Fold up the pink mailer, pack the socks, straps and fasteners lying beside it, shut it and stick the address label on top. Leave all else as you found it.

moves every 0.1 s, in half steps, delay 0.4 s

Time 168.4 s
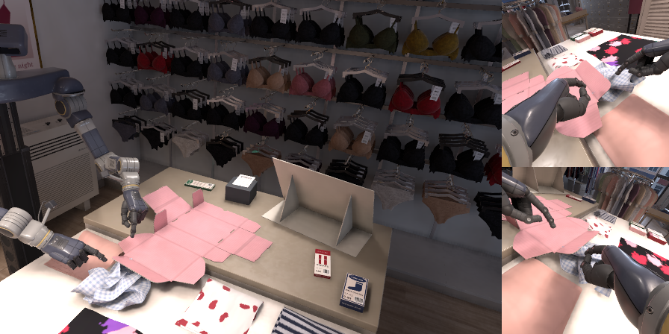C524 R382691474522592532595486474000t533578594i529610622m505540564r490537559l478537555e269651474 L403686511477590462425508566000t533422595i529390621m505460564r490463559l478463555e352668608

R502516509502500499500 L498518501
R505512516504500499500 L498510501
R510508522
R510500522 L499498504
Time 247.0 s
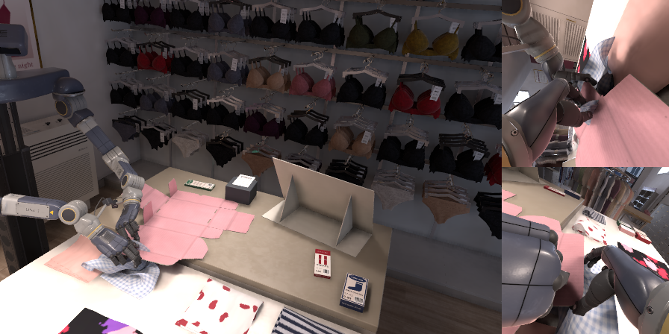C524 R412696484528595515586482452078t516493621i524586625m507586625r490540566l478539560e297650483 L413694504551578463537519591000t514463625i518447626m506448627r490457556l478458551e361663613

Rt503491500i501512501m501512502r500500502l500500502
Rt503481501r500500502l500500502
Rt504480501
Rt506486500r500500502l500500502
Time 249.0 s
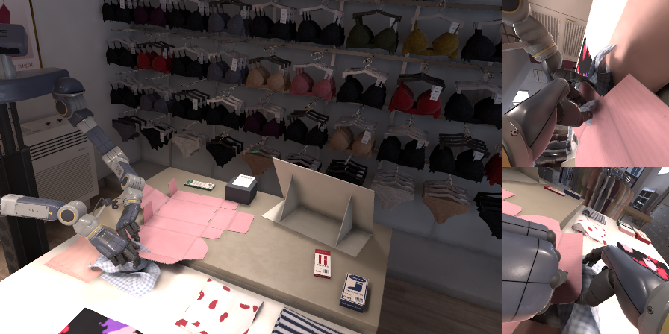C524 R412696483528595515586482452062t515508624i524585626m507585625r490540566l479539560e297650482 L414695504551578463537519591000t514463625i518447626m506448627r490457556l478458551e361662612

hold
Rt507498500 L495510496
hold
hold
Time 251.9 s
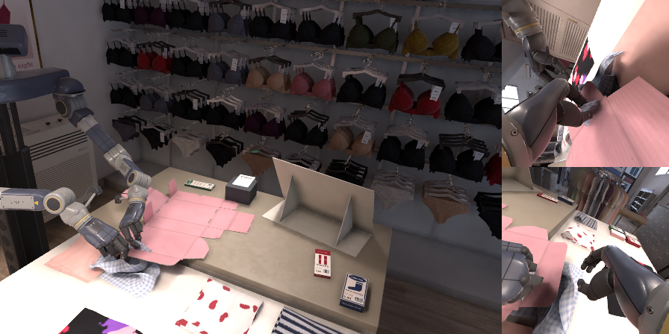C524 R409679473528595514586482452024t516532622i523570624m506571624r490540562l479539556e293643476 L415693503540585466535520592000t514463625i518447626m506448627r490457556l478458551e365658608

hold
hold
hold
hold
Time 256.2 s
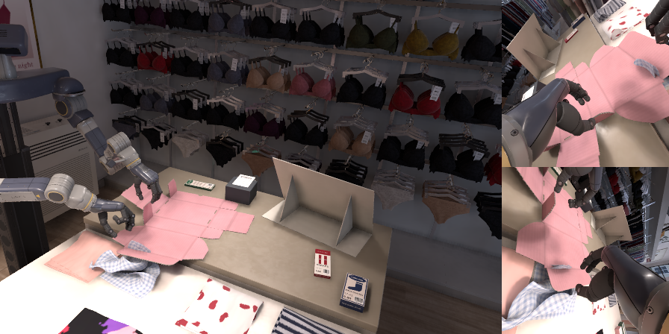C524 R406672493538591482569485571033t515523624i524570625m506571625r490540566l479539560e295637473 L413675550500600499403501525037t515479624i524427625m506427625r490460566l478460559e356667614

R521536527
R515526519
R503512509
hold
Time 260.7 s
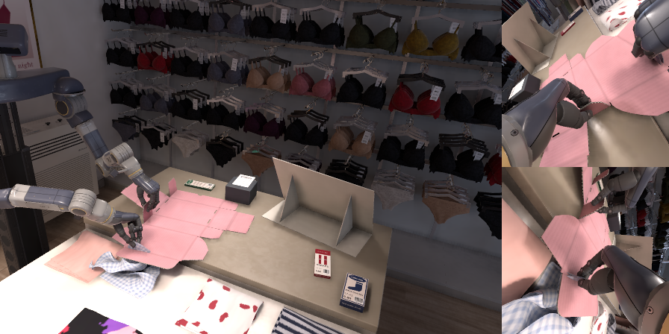C524 R414690503546586478543499590000t514535625i524549625m507552627r491540559l479540553e305642483 L412686552499600496403500525000t516461624i525448625m506448625r490460560l479461554e349672618

Rr500502499 L500490508491500503500
L501488511491500503500r499499499l500499499
L501490511491500503500
L502492509493500502500
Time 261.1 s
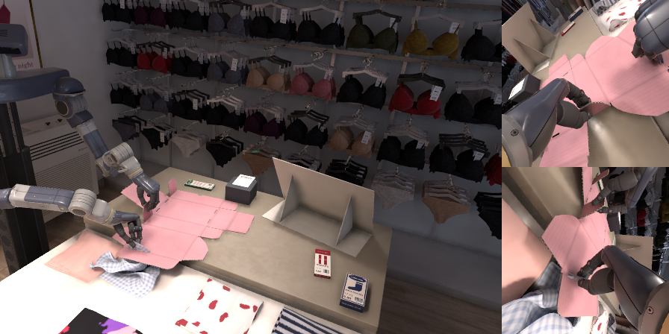C524 R414690503546586478543499590000t514535625i524549625m507552627r490541557l478541551e305642483 L412686552499600495403500525000t516461624i525448625m506449625r490459557l479460552e349672619

Lr500499499
hold
hold
L499498504496498501500
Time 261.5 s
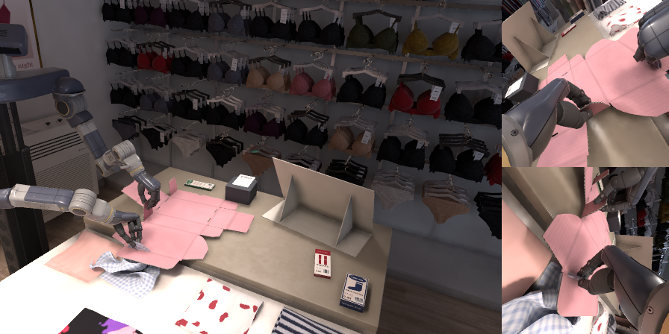C524 R414690503546586479543499590000t514535625i524549625m507551627r490543556l478542551e305642483 L412684553497599489403500525000t516461624i525449625m506449625r490458556l478458551e348673620

L498498506491498502500
L500496506491500503500
L500492508491500503500
L500492506491500503500
L500494506491498502500
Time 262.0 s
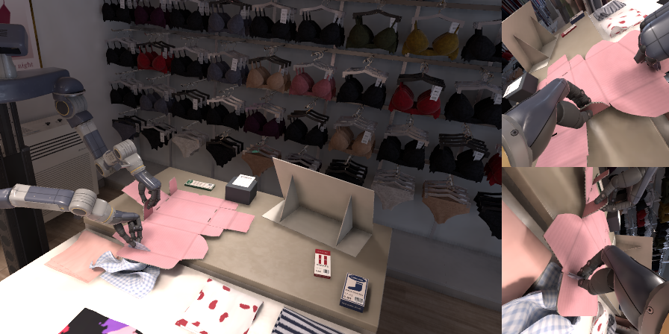C524 R414690503546586479543499590000t514535625i524549625m507551627r490543556l478542551e305642483 L412683553497599486403501525000t516461624i525449625m506449625r490457556l478458551e347674620

R500502500 L500494506
R499502504 L501496504498500501500
R499502502t505535484
hold
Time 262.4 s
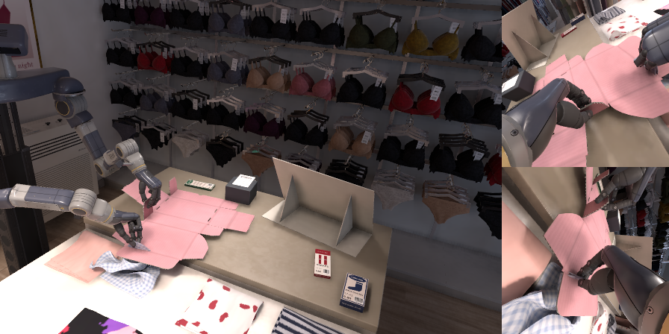C524 R414690503546586479543499590000t514535625i524549625m507551627r490543556l478542551e305642483 L412683554495598480403500525000t516461624i525449625m506449625r490457556l478458551e346674621

R499504498
R498504493
R496502493
hold
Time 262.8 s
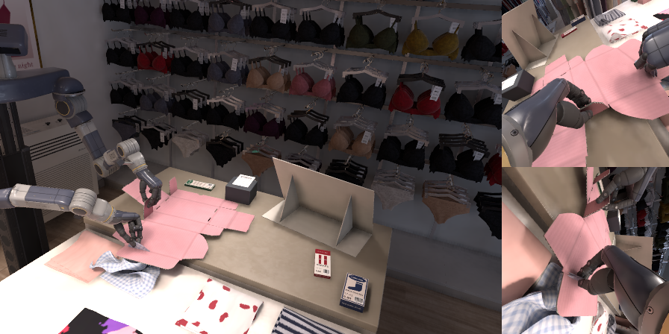C524 R414690503546586478543499590000t514535625i524548625m507551627r490543556l478542551e305642483 L413682554495597477403501525000t516461624i525449625m506449625r490457556l478458551e346675622

R497502497
R498504499 Lt501473487i495512494m499514492r500499500
hold
hold
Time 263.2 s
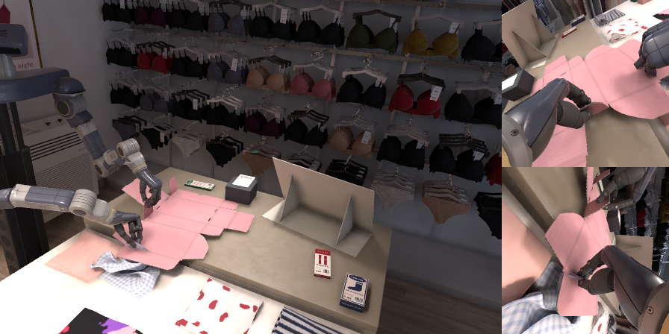C524 R414690503546586479543499590000t514535625i524549625m507551627r490543556l478542551e305642483 L413682554495597477403501525000t516461624i525449625m506449625r490457556l478458551e346675622

hold
R499502502e506494500 L499500504504498499500
R502500507 L498502501509498498500
R505498510 L498504499511500499500
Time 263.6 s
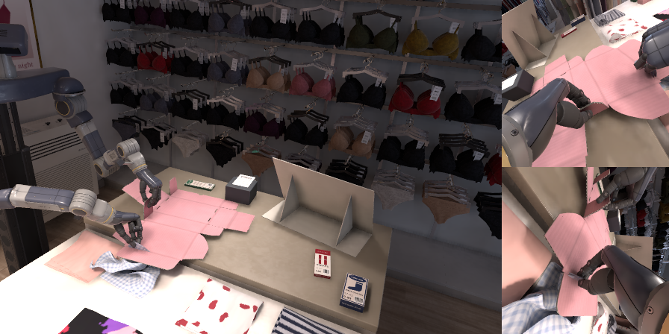C524 R414691503546586479543499590000t514535625i524549625m507551627r490543556l478542551e305642483 L413682554495597477403501525000t516461624i523448625m506449625r490457556l478458551e346675622

R509498513 L499504498511500497500
R512496516 L497504497509500497500e513492498
R515496519 L495504496509500497500
R516496524 L497504497511500499500
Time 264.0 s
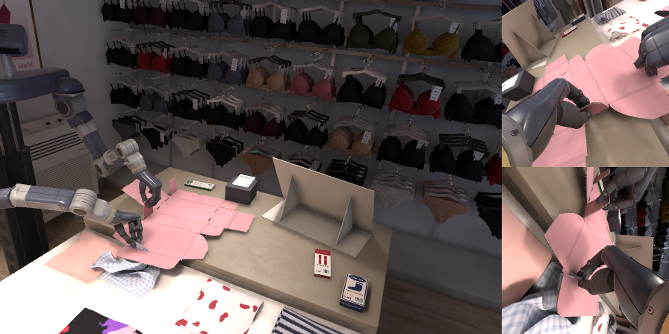C524 R414691503546586478544500590000t513535625i524548625m507551627r490543556l478542551e306641483 L412683553495598480403500525000t515461624i522449624m505449625r490457556l478458551e346674621

R515496526 L497504497509500498500t502473487i499511495
R511496524 L498502499504500499500
hold
hold
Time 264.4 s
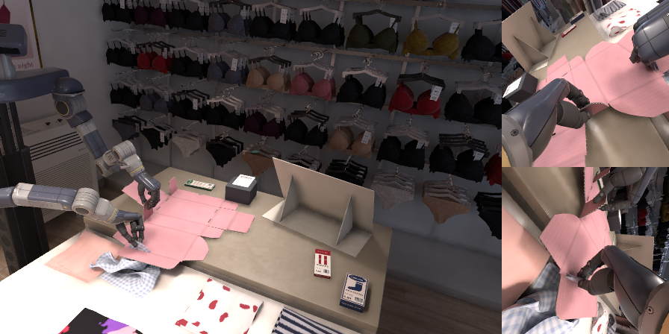C524 R415691504546586477544500590000t513534626i523547625m507550626r490543556l478542551e307640484 L412684552498599488403501525000t515461624i521449624m505449625r490457556l478458551e348673621

hold
hold
hold
hold
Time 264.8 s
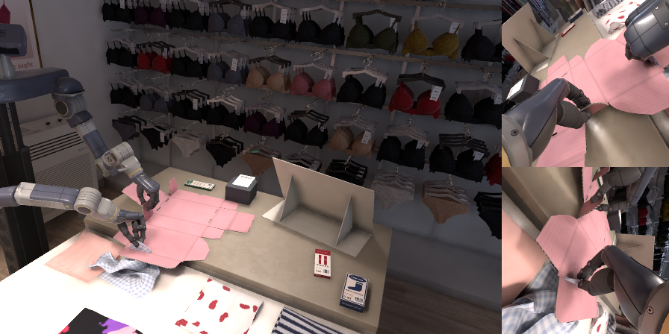C524 R416690504545586477544501590000t512532626i523545624m507549626r490543556l478542551e309640484 L412685552499600493403500525000t515461624i523449624m505449625r490457556l478458551e349673619

hold
R504498516
R500498508
R498498501
R499498498
R500498500 L499498502
L498500499
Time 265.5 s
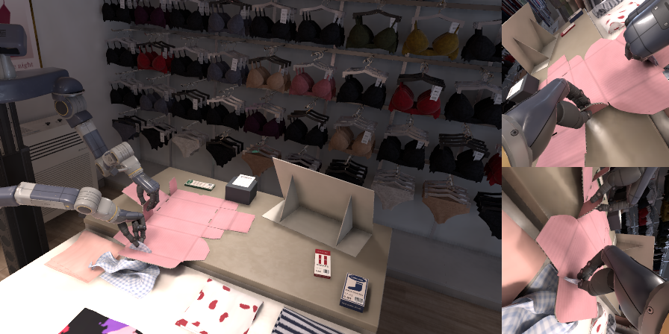C524 R416690504545586477544501590000t512532626i523545624m507549626r490543556l478542551e309640484 L412685552499600493403500525000t515461624i523449624m505449625r490457556l478458551e349673620

L495500494
R499498504 L494498492
L494498492
L494498492500500500500
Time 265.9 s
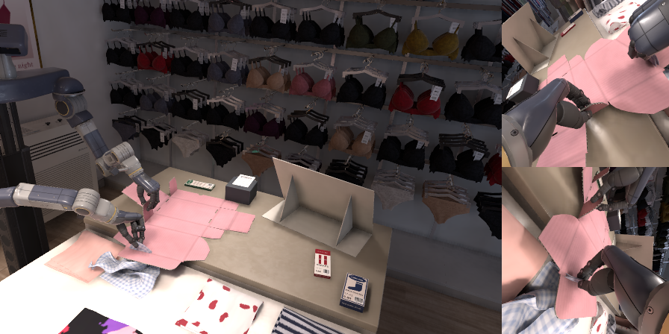C524 R416690503546586478543500590000t512533626i523545624m507549626r490543556l478542551e308641484 L412685552499600493403500525000t515461624i523449624m505449625r490457556l478458551e349672620

hold
hold
L497496497
hold
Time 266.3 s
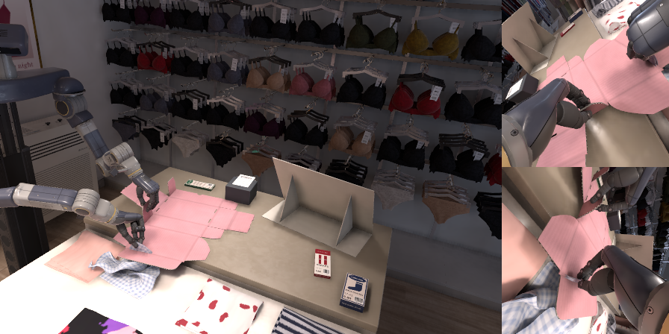C524 R416690503546586478544500590000t512533626i523545624m507549626r490543556l478542551e307641484 L412685551498600493403500525000t515461624i523449624m505449625r490457556l478458551e350672619

L499498498
L498504499502500499500
R499498504 L498510501507500498500
L498512501509500498500t501473487i498510496
Rt506537484m498486491 L498508499509500498500t500479491i499508497m500511495
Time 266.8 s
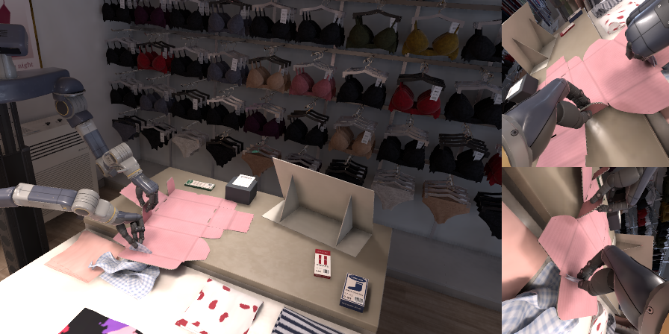C524 R416690502546586478544500590000t512533626i523545624m507549626r490543556l478542551e307641484 L411685550498600493403500524000t515461624i523449624m505449625r490457556l478458551e350672618

Rt505527490i499497499m499494495r500499502l500499501 Lt500493498i500503499m500504498
Rt504507496i501512501m500510499r500499504l501498505 Lt500501500i500499500m499500500
Rt503492499i503522502m500519500r500497507 Lt500502500i500498500m499498500
R500498506t503489499i501520501m499519500r500498507l501499506 Lt500502500i500496500m500496500
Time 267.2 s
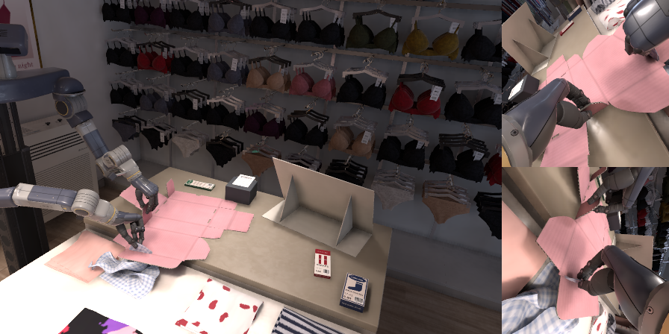C524 R416690502546586478543500590000t512533626i523545624m507549626r490543556l478542551e307641484 L411688550500600499403500524000t515461624i523448625m505449625r490457556l478458551e350672618

Rt501488500i500514500r500499505l500499504 Lt500503500i500496500m500496500
Rt500495500m500504500r500500502 Lt500511500i500487501m500486500r500502504l501502502
Rt500499500r500500501l500500501 Lt500514500i500485501m500484500r500501503l500501503
Rr500500501 Li500487500m501486500r500502507l500502506
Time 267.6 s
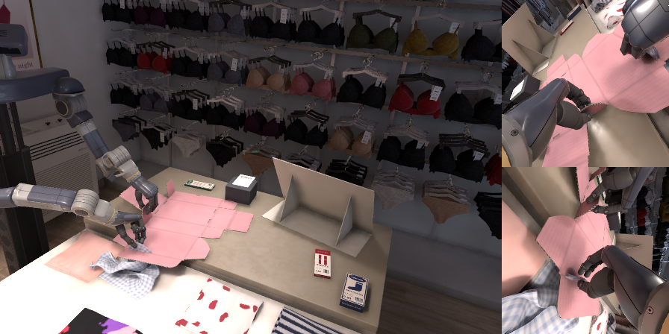C524 R416690502546586478544500590016t515530624i525561626m507563625r490540562l479540556e307641484 L411688550500600500403500524003t514464624i523447625m505447625r490457556l478458551e350672617

Li500493500r500501504l500501504
Lr500500504
Lr500500502l501500502
Li500499500r500500502
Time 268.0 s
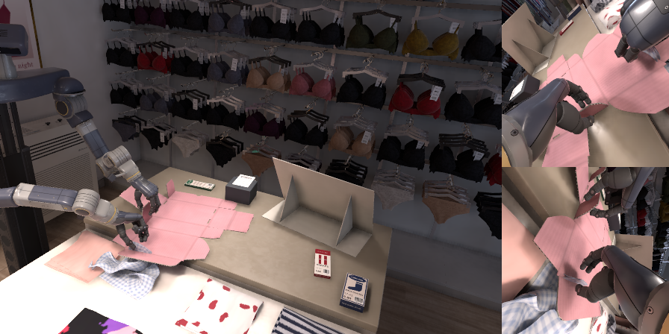C524 R416690503546586478544500590032t515523624i524569625m506570625r490540565l479539559e308641484 L411688550500600500403500524029t514476624i523433625m506432625r490458559l478460553e350672617

Lr500500502
R497494503 L498494501r500500502l500500502
R489482507 L498476499r500501501
R483466509 L497456497
R477456506504504501500t500505500i500498500m500498500r500500499l500500499e486484479 L495446494
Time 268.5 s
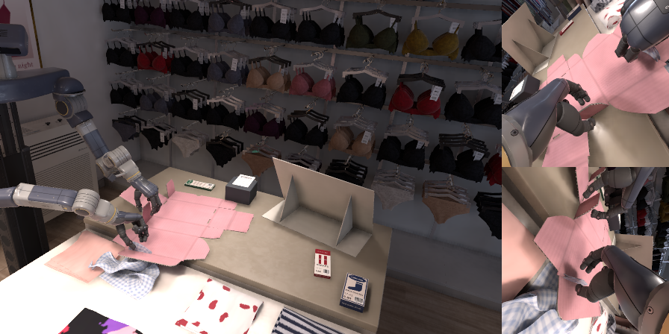C524 R416690503546586478544500590032t515523624i524570625m506570625r490540566l479539559e308641484 L411688550500600500403500524037t514479624i524428625m506428625r490459565l479461558e350672617

R477452499510510503500t500503500m500497500r500501500l500500501e484480476 L494444492501504498500
R479456481519520508500t500503500m500498500l501500500 L493444483502516494500
R480464463528528513500t500508498i499495499m500495499r500500498l500500498 L492446470501528490500t501499500m500501500
R481470452531532514500t500501500i500499500m500499500r500499500l501500500 L493456462503540484500
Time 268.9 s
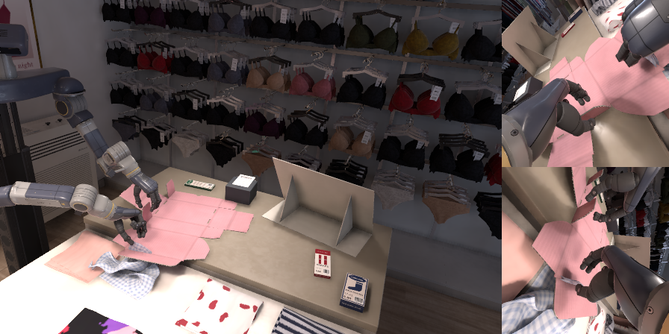C524 R414686504546586478544499590032t515523624i524569625m506570625r490540566l479539559e306640482 L411682549500600500403500524037t514479624i524427625m506428625r490460566l478461560e352670616

R483472453532534512500t500506499i499496499m500496499r500500499l500500499 L492468456504550480500
R483472453532536512500t500497501i500501500m500501500r500500501l500500501 L491478455502552480500t500495499i500503499m500502499r500500499l500500499
R481474452531534514500t500505499i500497499m500497499r500500499l500500499 L491486453502552480500t500499500i500501500m500501500r500500501l501500500
R484480456531534514500t500499501i501500501m500498501r500500501l500500501e491488489 L494502450501550482500t500496500i500502500m500502500r500500499l501500499
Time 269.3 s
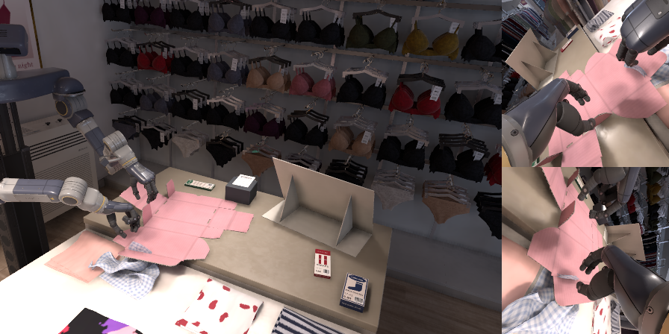C524 R409677498537592486559489580020t515530623i523565625m506566625r490540565l479539558e302637477 L410670544506600500408505539036t515479624i524427625m506428625r490460566l478461560e357666613

R490490457531534514500t500502501i500498501m500497501e492488491 L496518444501546482500t500502501i500499501m500499501r500500501l501500500
R494502458532534512500t500501501i500498501m500497501 L498526445501544484500t500501500i500500501m500499500
R498512460532534512500t500504500i500495500m500495500 L499530448503542484500i500501500e510492503
R499518462531534514500t500504500i500495500 L501528448501542484500i500501500
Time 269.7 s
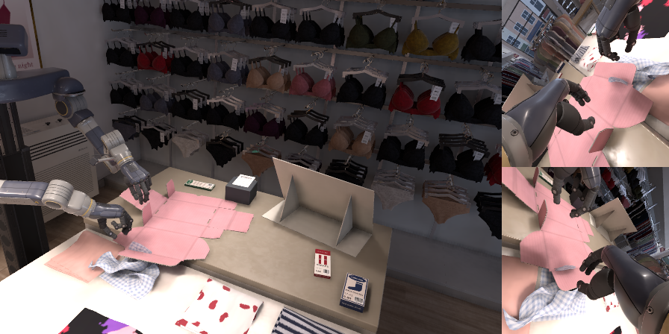C524 R405672488525597501579479558017t515532623i523564624m506564624r490540565l479539558e297636474 L409666533521598498432516571032t515476624i524429625m506430625r490460566l479461560e359664613

R500518466531534514500t500505499i500497499m500498499 L499528448501542484500m500501500
R500518466529534513500t499502500i500497500m500497500 L499530449501542484500
R497518468528532511500t500504499i500497499m500498499 L501530450500540485500i500501499m499500500
R498516472524528509500t501512496i499494498m500494498r500500498l500500498 L500528452502538486500t500499500m500501500
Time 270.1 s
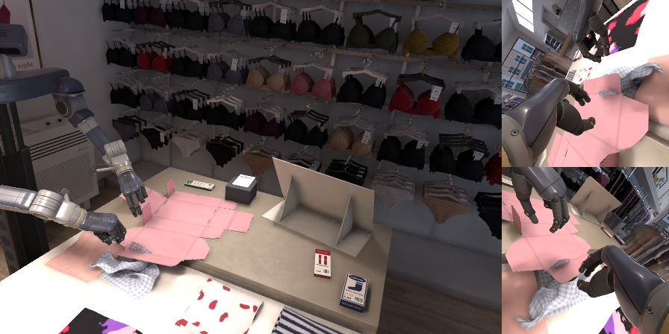C524 R404674479518597519593477530011t516534624i524560626m506559625r490540566l479539559e296636473 L410672521531595492461520590033t515477624i523430626m506429625r490460566l479461559e360663614

R500514479520522508500t500503500i500496500m500496500r500500501l501500500 L498524460502532488500
R500506492511512505500r500500501l500500501 L496514478500520494500
Rt499498502i500498501m500497501 L497504495
Rt500502501i500497500
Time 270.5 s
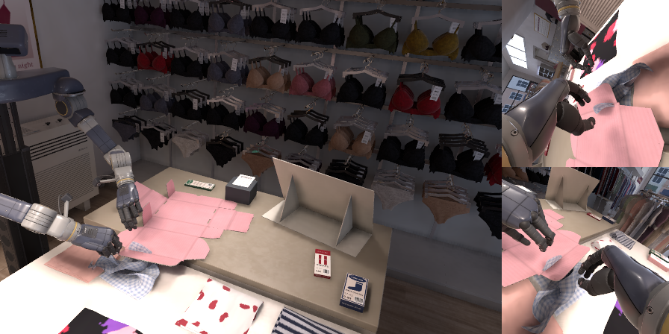C524 R404678472516592537598483501002t515539624i524556625m506556624r490540566l479539559e297637474 L411678509538591483493521597032t515477624i523430625m506429625r490460566l479461559e363661612

Rt500505499i499497499m500497499r500500499
Rt502517493i498491497m499492496r500500497l501500497
Rt503527487i497486494m498487493
Rt503527486i496486494m498486492r500500497 L502506501t500498500m500501500r500500499
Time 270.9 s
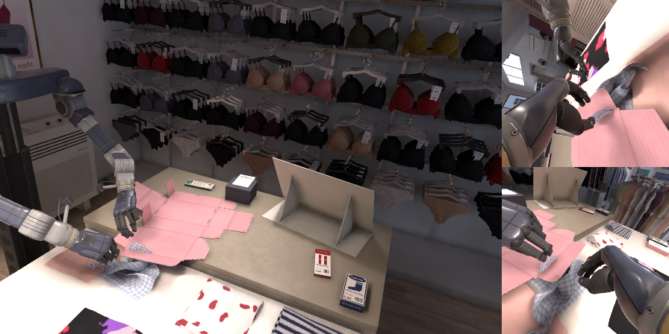C524 R404680470515589542599487492000t515541624i524553625m506552625r490540566l478539560e298637475 L411681504540589479506521598031t515476624i523431625m506430625r490460566l479461559e365658610

Ri495487494r500500497l501500497 L504516499t500494499i500502500m500503499r500500497l500500498
Rt502526487m497488493r500500497 L506522500t500499500i500499500m500501500r500500499l499500500
Ri499484493r500500497l500500498 L507524498t500502501i500500501m500499501r500500501l500500501
Rr500500497l500500498 L507524496t500503501m500498501
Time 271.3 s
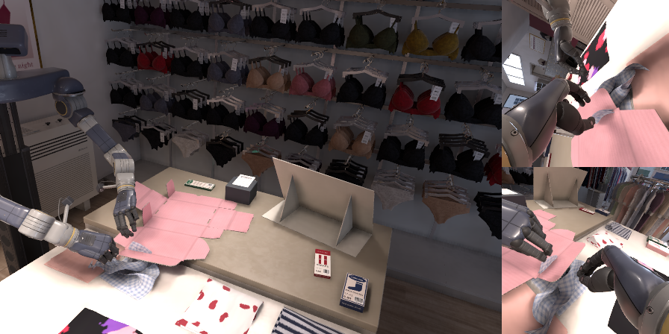C524 R404680470516590542599486492000t517545623i525549625m508549624r490540563l479539557e297637475 L411681504540589479506521598031t515476624i523431625m506431625r490460566l479461559e364658610

Ri500484493l500500498 L509526497m500499500
Rr500501498l500501498 L509526497
L507524496
R496510505r499501499l500501499 L504516499
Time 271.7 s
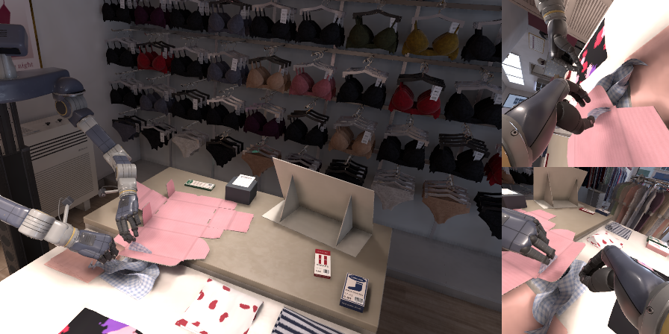C524 R404680470516590542599486492000t513545623i518552626m504548624r491540560l479539554e298637475 L412686503540589479506521598029t515475624i524430625m506431625r490460566l479461559e364658609

R493532510r499501499l500501499
R491546516 Lt500494500i500506500m500505500
R492546519r500501499l500501499
R496538520r500501499 L499498502494500500500t500494500i500507500m500505500
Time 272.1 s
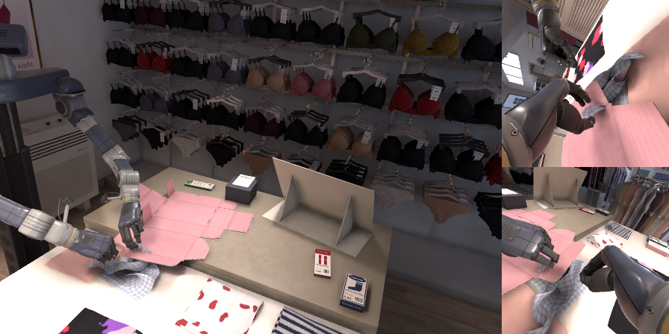C524 R404680470516590542599486492000t513545623i517553626m504548624r491541558l479540552e297637475 L415692502540589479506521598030t515476625i523431626m506431625r490460566l479461560e363658607

R501530519r500501499e505510510 L499498504482500503500t500495500i500507500m500505500
R502518515r500501499e506504506 L498498506475500505500t500495500i500507500m500505500
R500508508e505500504 L500498508471500506500t500495500i500507500m500505500
L500498508471500506500t500495500i500507500m500505500
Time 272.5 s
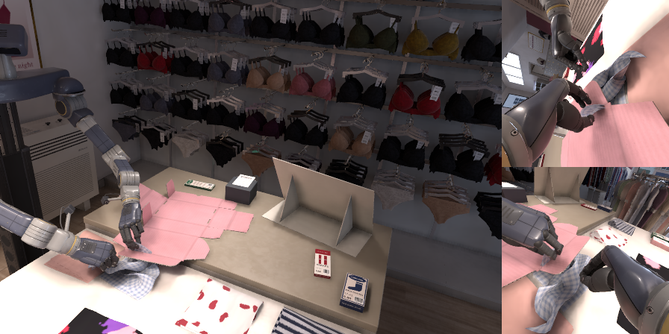C524 R403689473515590542599486492000t513545623i517553626m504548624r490542556l478541551e296642477 L415692502540589478506521598020t515471625i524436626m506435625r490460566l479461560e363658607

L498498506473500506500t500495500i500506499m500505500
R498496501 L499498504480498504500t500495500i500505499m500505500
Lt500493499i500506498m500507499
Lt500492499i500505499m500508499
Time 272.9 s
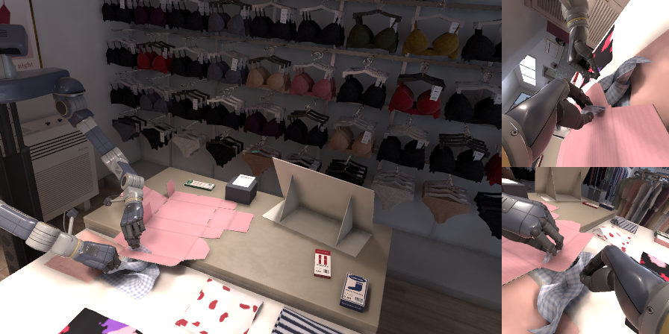C524 R403693475515590542599486493000t513545623i517553626m504548624r490543556l478542551e296644478 L415692502536585462505539592007t515465625i524444626m506441625r490460566l479461560e360663611

Lt501485495i498506498m499508496r500500499l500500499
Lt502473489i496511495m498514492r500500497l500500497
Lt504463483i494516493m498518489
R508500509 Lr500500497l501500497
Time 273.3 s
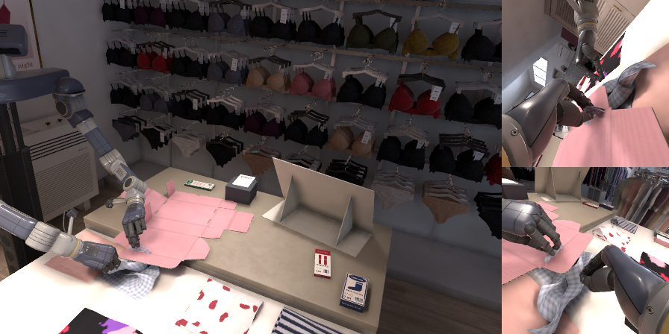C524 R403693475516590542599486492000t513545623i517553626m504548624r490543556l478542551e296644478 L415691502535581453503550587003t515464626i525449626m507443628r490460566l479461560e357666613

R524506518 Lt505465484r500500497
R530508526 Lr500500497l501500498
R518506529 Lr500500497l500500498
R507500525 Lr500500497l500500498
R501492519 Ll500500498
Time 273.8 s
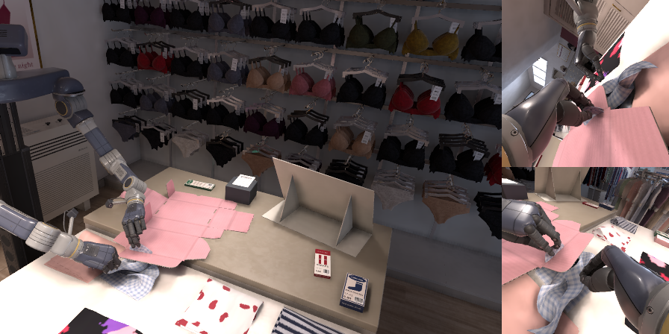C524 R404693475516590542599486492000t513545623i517553626m504548624r490543556l478542551e297644478 L415692502535581453503549587001t513462625i525450626m504443627r490460563l479461557e357666613

R499486516 Lr500499498l500499498
R502484520
R504480522 Lr499499499l500499499
R503478526501498498500 Lr499499499l500499499
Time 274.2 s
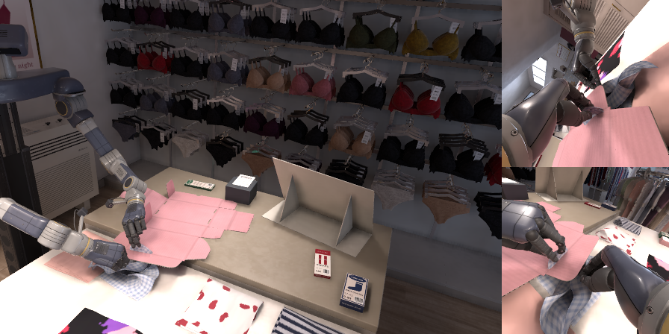C524 R408695481515590542599486493000t513545623i517553626m504548624r490543556l478542551e301644481 L415692502535581453503549587001t512462625i525450626m503443627r491460559l479460554e357666613

R503478530
R503480532 Lr500499499l500499499
R502482534 Lr500499499
R505486533 Lr500498499
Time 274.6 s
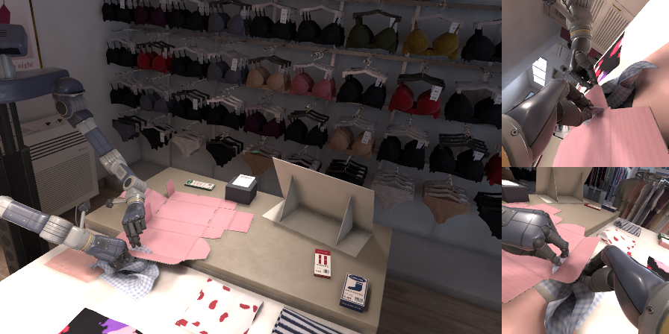C524 R409692483516590541599486492000t513545623i517553626m504548624r490543556l478542551e300643480 L415691502535581453503549587000t512462625i525450626m503443627r490459558l479459552e357666613

R505490531
hold
hold
Lm502516491
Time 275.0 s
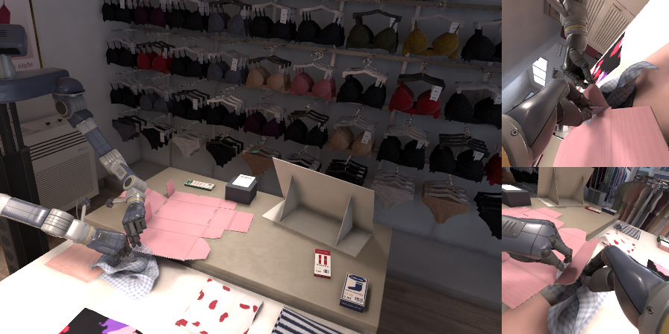C524 R409688485517590541599486492000t513545623i517553626m504548624r490543556l478542551e299643479 L415691502535581453503549587000t512462625i525451625m503444627r490459557l478458551e357666614

hold
hold
hold
hold
